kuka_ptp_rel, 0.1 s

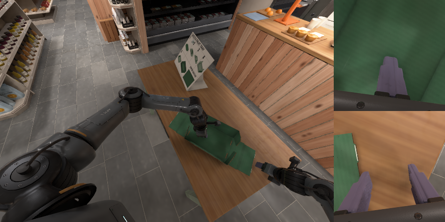R joints 62 47 -71 82 -63 -27 -76, 615 -311 24, 38 2 -92, 13 -99 4, 61. L joints 69 26 -85 81 -57 -11 -107, 564 33 19, 18 -39 -90, -90 -43 0, 0. Torso joints 386. Base. Camera 213 46 706, 40 36 -84, 66 -75 0

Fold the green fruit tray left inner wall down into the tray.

R: PTP_REL {A1 -0.20, A2 -0.64, A3 -0.06, A4 -0.34, A5 0.03, A6 0.06, A7 0.29}
R: GRIP(60.4)
L: GRIP(1.1)
